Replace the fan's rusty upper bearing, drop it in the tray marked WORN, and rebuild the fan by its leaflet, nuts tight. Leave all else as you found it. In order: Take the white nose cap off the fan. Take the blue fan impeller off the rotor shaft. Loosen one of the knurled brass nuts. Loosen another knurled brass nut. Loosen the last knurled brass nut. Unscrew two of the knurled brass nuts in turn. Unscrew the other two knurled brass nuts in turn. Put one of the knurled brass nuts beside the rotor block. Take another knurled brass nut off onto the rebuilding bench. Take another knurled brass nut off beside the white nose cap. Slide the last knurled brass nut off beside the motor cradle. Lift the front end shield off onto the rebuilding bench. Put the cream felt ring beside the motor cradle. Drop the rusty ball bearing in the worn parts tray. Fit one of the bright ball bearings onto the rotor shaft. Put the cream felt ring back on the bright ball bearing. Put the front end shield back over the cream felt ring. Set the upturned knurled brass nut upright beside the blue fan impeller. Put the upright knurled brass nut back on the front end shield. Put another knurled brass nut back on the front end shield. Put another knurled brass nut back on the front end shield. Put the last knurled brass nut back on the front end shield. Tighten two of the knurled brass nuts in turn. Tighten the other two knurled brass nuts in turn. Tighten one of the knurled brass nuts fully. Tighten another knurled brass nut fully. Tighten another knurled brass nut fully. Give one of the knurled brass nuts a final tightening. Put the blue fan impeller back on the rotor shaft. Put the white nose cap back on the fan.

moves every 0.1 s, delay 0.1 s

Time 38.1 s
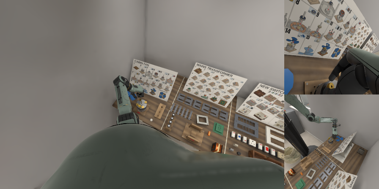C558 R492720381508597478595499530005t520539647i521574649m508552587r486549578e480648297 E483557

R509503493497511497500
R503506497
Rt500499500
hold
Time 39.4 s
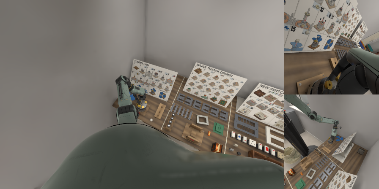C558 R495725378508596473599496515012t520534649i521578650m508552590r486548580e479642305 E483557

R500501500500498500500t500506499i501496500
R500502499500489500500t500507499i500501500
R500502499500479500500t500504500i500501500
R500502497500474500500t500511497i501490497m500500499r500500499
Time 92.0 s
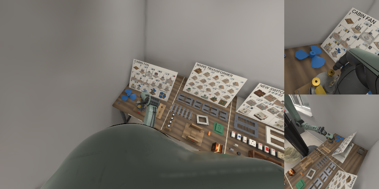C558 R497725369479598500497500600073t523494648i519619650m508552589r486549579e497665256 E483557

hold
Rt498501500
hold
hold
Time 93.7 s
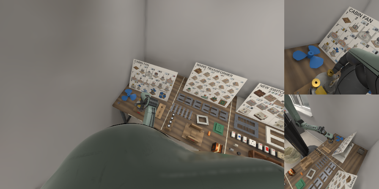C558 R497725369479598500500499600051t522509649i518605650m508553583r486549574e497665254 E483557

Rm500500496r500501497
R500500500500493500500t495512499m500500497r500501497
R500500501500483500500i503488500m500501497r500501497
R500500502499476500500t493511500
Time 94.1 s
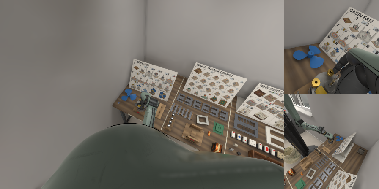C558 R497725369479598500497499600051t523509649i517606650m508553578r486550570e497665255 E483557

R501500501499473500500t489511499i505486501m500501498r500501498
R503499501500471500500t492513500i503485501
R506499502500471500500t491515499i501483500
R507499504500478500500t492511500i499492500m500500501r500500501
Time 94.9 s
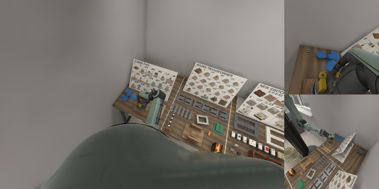C558 R497725369482598489448500585052t533508650i520603651m508554578r486549572e503661270 E483557

R500500500500525500500t489491499i499508499m500500507r500499505
R499500498500525500500t494498499i500502499m500499506
R499500498501525500500t499502500i500499500
R499500499501519500500t501504500i500496500
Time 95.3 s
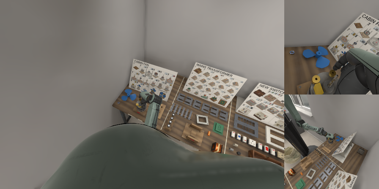C558 R497725369479598496481500598074t518492648i519618650m508553588r486548580e499664259 E483557

R499500499500509499500t501507500i500494500
R500500500500496499500t501509500i500491500
R501500501500484500500t501511500i500490500
R501500502500477500500t500506500i500494500
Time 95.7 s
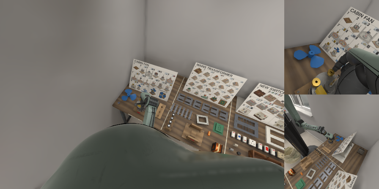C558 R497725369480598499495500600063t519500649i519611650m508552590r486548580e497665256 E483557

R500500502500475500500t498503501i501497501r500500499
R500499502500474500500t494509501i502491502m500500498r500501498
R501499502500473500500t494516501i503485502m500499496r500500496
R501500501500479501500t498508500i501493500m500500498r500500499
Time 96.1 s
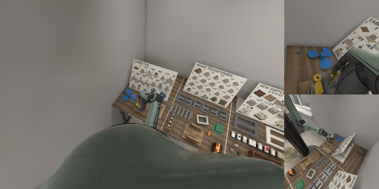C558 R498725369481598492461500592064t523499649i519611650m508552590r486548579e501663265 E483557

R501500501499490501500t504498500i499503499m500500502r500499502
R500500500499503500500
R499499499500516500500t504494499i498505499r500500502
R499500497500524500500i499503500
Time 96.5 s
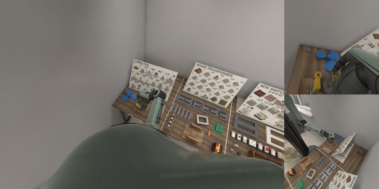C558 R498725369483598489447500585062t522501649i519610650m508552589r486548579e503661270 E483557

R499500497500526500500t501498500i499503500
R499500498500526500500t501495500i500506500
R499500499500526500500t499496500i501505500
R500500500501520500500t496508501i502494501
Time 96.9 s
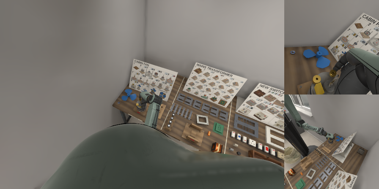C558 R498725369479598496481500598069t523496648i518615649m508552590r486548580e499664260 E483557

R500500500501509499500t496513501i501487501
R500500500500496499500t497514500i501487500
R500500501500484500500t499503500i500499500m500500499r500500499
R500500502500477500500t499506500i501495501m500500497r500501497
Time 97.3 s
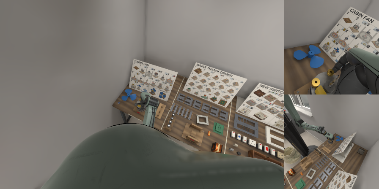C558 R498725369479598499496500600057t520504649i519608650m508552590r486548580e497665256 E483557

R501500502500474500500t496512501i502488502m500499496r500500496
R501499502500473500500t494516500i502484501m500500496
R502499502500473500500t491517500i502484501m500500496r500500497
R502499503500479500500t496509501i501493501m500500499r500501499
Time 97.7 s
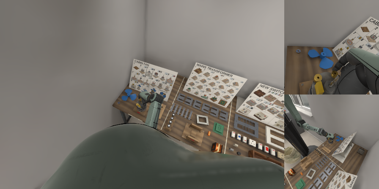C558 R497725369481598492461500592061t525501649i519610650m508552586r486548576e501663265 E483557

R502499504500490500500t503499500i499504500m500500502r500500501
R501499502499503501500i498507499r500500502
R500499499500516501500t505496500i498507499
R499500497500523500500t503498500
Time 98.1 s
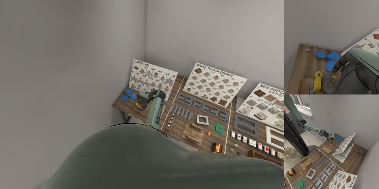C558 R498725369482598489447500585060t522501649i519609651m508552586r486548576e503661270 E483557

R499500497500526500500t503499500i500502500
R499500498500527500500t503496500i500505500
R499501499500526500500t498496500i500505500m500500502r500500502
R500500499501520499500t494505500i501501500m500500503r500500503
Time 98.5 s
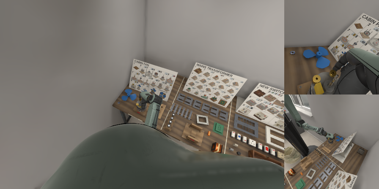C558 R498725369479598496481500598067t525498649i519615650m508552587r486549577e499664260 E483557

Rt494511500i501500500
R499500500500496500500t497513500i501500500
R500501501500484500500t499503501i500495501m500501499r500500499
R501500502500477500500t499506501i500488501m500500497r500500497
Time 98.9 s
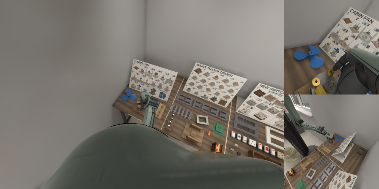C558 R497725369479598499496500600061t520504649i519617650m508552590r486549580e497665256 E483557

R502500503500475500500t498512501i500482502m500500496r500500496
R501499503500474500500t497515500i501485501m500500496r500500496
R502499503500473500500t494516500i502488501m500500496r500500497
R502499503500479500500t496508500i501495500m500500499r500500499
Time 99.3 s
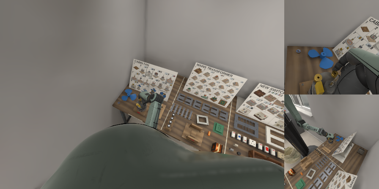C558 R497725369481598492461500592061t526502649i519611651m508552586r486549576e501663265 E483557

R502499503500490500500t500498500i499504499m500500502r500500502
R501500503500503500500t501496500i498509499m500500503
R500500502500515500500t501496500i498508500
R500499499500523500500t500499500i499504500
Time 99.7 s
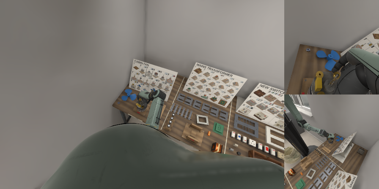C558 R498725369483598489447500585061t525501649i519610650m508552586r486549576e503661270 E483557

R499499497500525501500t501500500i500502500
R498500498501526500500t502500501
R498501499501526499500
R499500499501520500500t495500500i501499500m500500503r500500503
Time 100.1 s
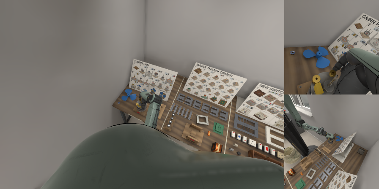C558 R498725369479598496481500598066t525499649i519614650m508552587r486549577e499664260 E483557

R500500499500509500500t495497499i501496499
R501500500500496500500t495497499i501493500
R500500501500484500500t498498500i500495500
R500500501500477500500t499505501i500498501m500500499r500500499
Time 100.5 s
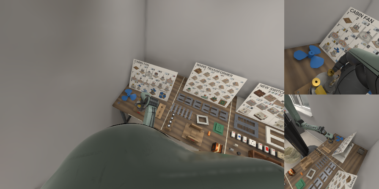C558 R498725369479598499496500600066t520496649i519610650m508552589r486549580e497665256 E483557

R500500501500474500500t500512501i501493501m500500497r500500497
R500500501500474500500t500517501i502487501m500500496r500500496
R501500501500474500500i502485501m500500496
R500499501499480500500t499506501i501493501m500500499r500500499
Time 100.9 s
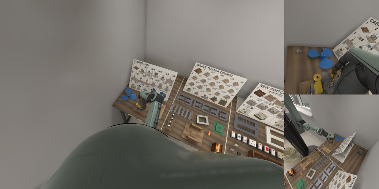C558 R498725369481598492460500592063t521500649i519610650m508552587r486549577e501663265 E483557

R501499502499491500500t500497500i499503500m500500503r500500502
Rt501494500i498506500m500500503
Ri499507499r500500502
Rt500496499i500505499r500500501
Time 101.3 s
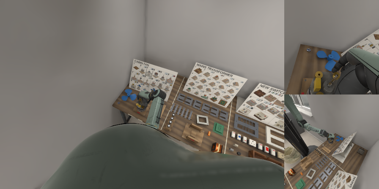C558 R498725369483598488444500583062t520500650i519610651m508552588r486549577e503661272 E483557

Ri500505499m500500501r500500501
Rt499499499i500504500r500500501
R500500500500506500500t499499500m500500501r500500501
R500500499500516500500t499499500m500500501
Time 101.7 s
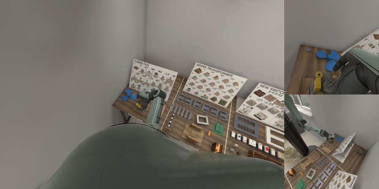C558 R498725369483598488444500583069t520497649i519616650m508552589r486549579e503661272 E483557

R499500497500523500500
R499499497501525500500
R499500498501525500500
R499501499500525500500
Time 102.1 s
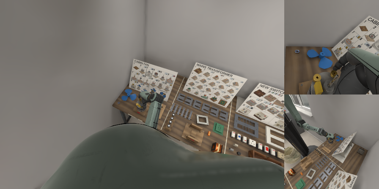C558 R498724369480598494472500596070t520496649i519617650m508552590r486549579e500664262 E483557

R500500499500520500500t500502500i501498500
Rt500506500i501494500
R500500500501496499500t500509500i501491500
R500501501500484499500t500510500i500490500
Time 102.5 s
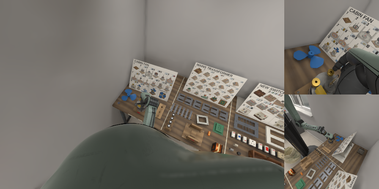C558 R498724369479598500499500600066t520498649i520614650m508552590r486549579e497665255 E483557

R500501502500477500500t500501500i500499500m500500499
R501500502500474501500t498504501i501493502m500500497r500500498
R501499502500473500500t494512501i502488502m500500496r500500496
R501499502500474500500t494515501i502485502m500500496
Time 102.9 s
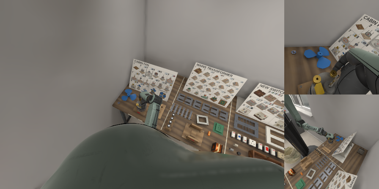C558 R497725369480598494470500595064t524500649i519612650m508552589r486549579e500664262 E483557

R501500502500480500500t498508500i501494500m500500499r500500499
R501500502499490500500t503498500i499504499m500500503r500500503
R500500500499503500500m500500503
R499499498500516500500t504495500i499506500
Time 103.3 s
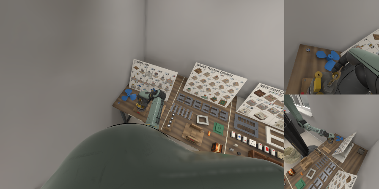C558 R498725369483598489444500583057t520504649i520608651m508552586r486549577e503661271 E483557

R499499497500523500500t502497500
R499499498500526500500t502498500i500503500
R499500499501526500500t502497500i500502500
R499501499501526500500t501498500i500502500
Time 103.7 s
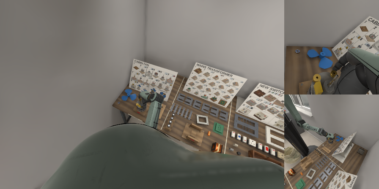C558 R498724369480598494472501596067t523498649i519614650m508552588r486549579e500664263 E483557

R500500499501520500500t496503500i501498500m500500502r500500501
R500499499500509500500t495508500i500494500
R500500500500496500500t496511500i500491500m500500501
R500501501500484500500t499506500i500494500
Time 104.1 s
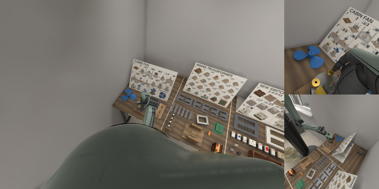C558 R498724369479598500499500600064t521499649i520613650m508552590r486549579e497665255 E483557

R500500502500477500500t500501500i501498500m500500499r500500499
R501500502500475500500t497506500i502493501m500500496r500500497
R501499502500474500500t493513501i502486502r500500496
R501499502500473500500t493516501m500500496
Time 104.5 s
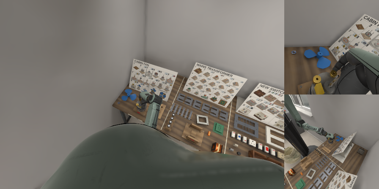C558 R497725369480598494470500595063t524500649i519611650m508552588r486549579e500664262 E483557

R501499502500479500500t497508501i500494501m500499500r500500499
Rt504499500i499503499m500500503r500500502
R500500500499503500500t507495500i499505499m500500503
R499500498500516500500t505495499i499505499r500500502
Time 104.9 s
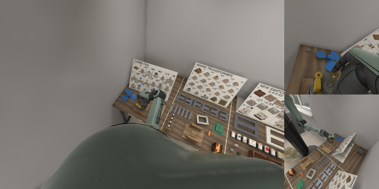C558 R498725369483598489444500583057t519504650i520608651m508552586r486549576e503661271 E483557

R499500497500523500500t503497500i500503500
R499500498500526500500t502498500i500503500
R499500499500526500500t502497500i500504500
R499500499501526500500t501497500
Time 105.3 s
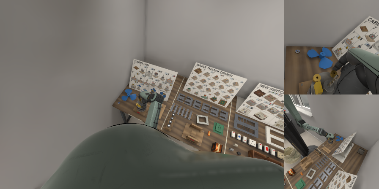C558 R498725369480598494472500596066t524498649i519614650m508552588r486549578e500664263 E483557

R500500499501520500500t495504500i500497500m500500502r500500502
Rt495509500i501491500
R500500500500496500500t495512500i500489500m500500501
R500500501500484500500t498501500i500499500
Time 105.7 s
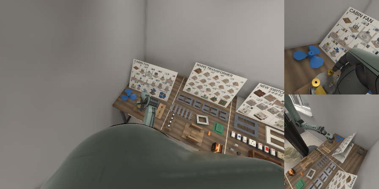C558 R498724369479598500499500600063t521500649i519612650m508552590r486549580e497665255 E483557

R500500502500477500500t499503500i500496501m500500498r500500498
R501500502500474500500t497509500i502489501m500499496r500500496
R501499502500473500500t496516500i502484501
R501499502500473500500m500500496r500500496
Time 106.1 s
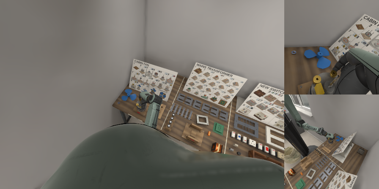C558 R497725369480598494470500595063t523500649i518611650m508552588r486549578e500664262 E483557

R501499502500480500500t498509501i501493501m500500499r500500499
R502499502500491500500t503499500i499504500m500501502r500500502
R501500501500504500500t504496500m500500503
R500500499500516500500t503495500i498505499
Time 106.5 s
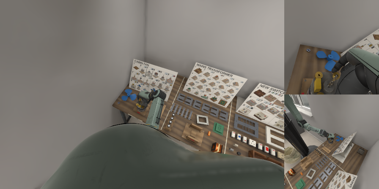C558 R498725369483598489444500583057t520504649i520607651m508552585r486549576e503661271 E483557

R498499497500523500500t502497500i499503500
R498499497500525500500t502498500i499503500
R499500498500526500500t502497500i500504500
R499501499500526500500
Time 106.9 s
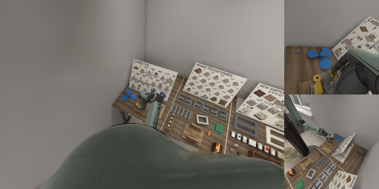C558 R498724369480598494471500596066t523498649i518614650m508552588r486549578e500664262 E483557

R500501499501520500500t496505500i501498500m500501502r500500502
R500500499501509500500t496510500i501493500
R500499500500496500500t496513500i501490500
R500500501500484499500t499504500i501491500
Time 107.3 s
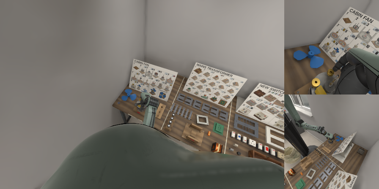C558 R498724369479598500499500600063t521501649i519613650m508552589r486549579e497665255 E483557

R500500502500477500500i501500500
R501500502500474500500t497505500i502496501m500500499r500500499
R501500501500473500500t493513500i502490501m500500496r500500496
R501499502500474500500t493520500i502483501
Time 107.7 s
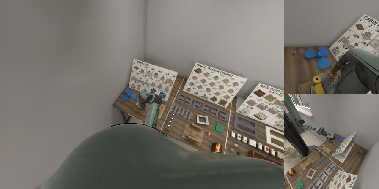C558 R497725369480598494470500595063t524500649i519612650m508553589r486549580e500664262 E483557

R501499503500480500500t497510501i500492501m500500499r500500499
R501499503499490501500t504498500i499503500m500500503r500500503
R500500500499503501500t507494500i498506499
R499500498500516500500t506493500i499506499
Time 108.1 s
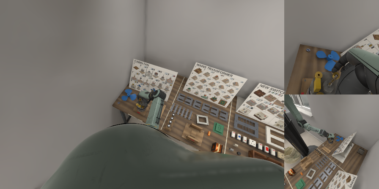C558 R498725369483598489444500583056t519505649i520607650m508553587r486549577e503661271 E483557

R499499497500524500500i500504500
R499499498500526500500t502498500i500503500
R499500498500526500500t501495500i500505500
R499501499501526500500t498496500i500503500
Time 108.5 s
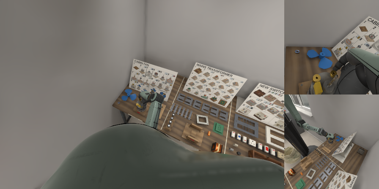C558 R498724369480598494472500596067t524498649i519615650m508553589r486549579e500664263 E483557

R500500499501520499500t497498500i501501500
R499500499500509499500t497501500
Rt497502500
R500500500
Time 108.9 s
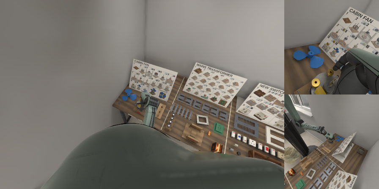C558 R498724369479598500499500600071t521494649i519617650m508553589r486549579e497665255 E483557

hold
R500500500t500504500i500496500
R500500500500499500500t500507500i500492500
R500500500500492500500t500510500i500490500
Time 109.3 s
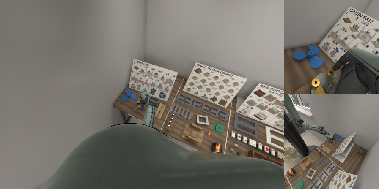C558 R497724369479598500499500600069t520496649i520616650m508553589r486549579e497665254 E483557

R500500501500483500500t500505500i500494500
R500500502500477500500t499501500i500499500
R501500501500475500500t496504500i501494501
R501500501500474501500t494511500i502488501m500500497r500500497
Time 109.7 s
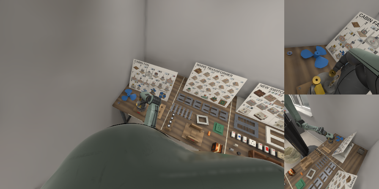C558 R497725369480598495477500597062t523501649i518611649m508553589r486549579e499664260 E483557

R501499502500473501500t495518500i503481501m500500496
R500499502500479500500t499509501i501491501m500500499r500500499
Rt504497500i499504499m500500502r500500502
R500500500499504500500m500500503
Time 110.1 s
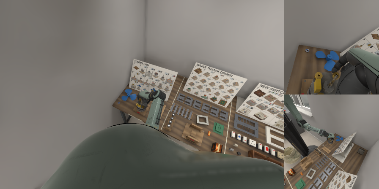C558 R498724369483598489444499583055t518505648i521605650m508553586r486549577e503661271 E483557

R500500498499516500500t504494500i498507499
R499500497500523500500t502496500i499504500
R500499498501526500500i499503500
R500500499500526500500t501495500i500505500
